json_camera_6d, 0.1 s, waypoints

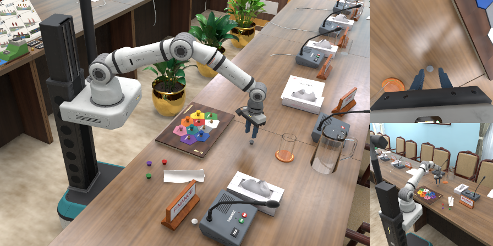R 307 46 1706, -3 80 60, -53 -52 67, 36. Base. Camera 1105, 3 -80 -59
{"arm": {"position": [0.307, 0.046, 1.706], "rotation": [-0.845, 0.301, -0.443, -0.534, -0.520, 0.666], "gripper": 0.036}, "base": [0.000, 0.000, 0.000]}

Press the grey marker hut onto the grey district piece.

{"arm": {"position": [0.312, 0.065, 1.718], "rotation": [-0.845, 0.297, -0.445, -0.534, -0.517, 0.669], "gripper": 0.036}, "base": [0.000, 0.000, 0.001]}
